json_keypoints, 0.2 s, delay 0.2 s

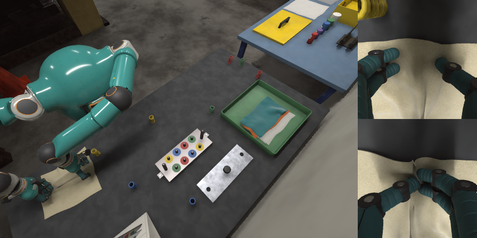R 330 -400 15, -2 0 -100, -100 4 2, 0, tips 0 -5 142, 12 7 144, -12 8 145. L 346 -225 18, -3 0 -100, 99 -14 -3, 47, tips 0 32 145, 12 -31 146, -12 -31 147. Base. Camera 804 19 777, -43 29 -86, 64 77 -5
{"right": {"points": [332.5, -399.9, 135.0, 340.2, -400.4, 14.9, 320.2, -399.7, 15.3], "thumb": [0.0, -5.5, 141.8], "index": [11.5, 6.8, 144.3], "middle": [-11.5, 8.0, 144.6]}, "left": {"points": [349.3, -225.3, 137.8, 378.9, -229.8, 16.9, 312.8, -220.3, 18.8], "thumb": [0.0, 32.5, 145.5], "index": [11.5, -31.4, 146.4], "middle": [-11.5, -31.5, 146.5]}, "base": [0.0, 0.0, 0.000]}

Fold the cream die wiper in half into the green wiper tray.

{"right": {"points": [333.2, -400.0, 132.6, 341.1, -400.4, 12.5, 321.1, -399.7, 12.8], "thumb": [0.0, 14.5, 129.4], "index": [11.5, -10.2, 136.0], "middle": [-11.5, -10.1, 136.0]}, "left": {"points": [349.6, -225.4, 131.7, 371.5, -228.8, 11.1, 320.8, -221.5, 12.5], "thumb": [0.0, 28.1, 145.1], "index": [11.5, -27.6, 146.3], "middle": [-11.5, -27.5, 146.5]}, "base": [0.0, 0.1, 0.000]}
